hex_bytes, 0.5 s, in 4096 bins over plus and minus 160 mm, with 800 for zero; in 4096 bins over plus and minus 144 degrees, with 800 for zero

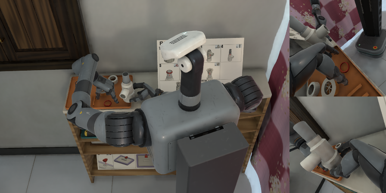R -138 1264 1115, -94 30 -13, -14 -1 99, 51, tips 18 12 124, 27 80 125, 6 79 125, -14 42 57. L -262 1283 1114, 0 100 0, -98 0 19, 60, tips 17 4 124, 28 -100 126, 6 -44 74, -13 -40 66. Base. Camera 1325, -4 75 66, 100 6 0

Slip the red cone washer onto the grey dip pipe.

800800800800800800A0B80080080080080080080080080080080080080580D8AF8008008009F18007847657E68C675080080083380080082C800800800
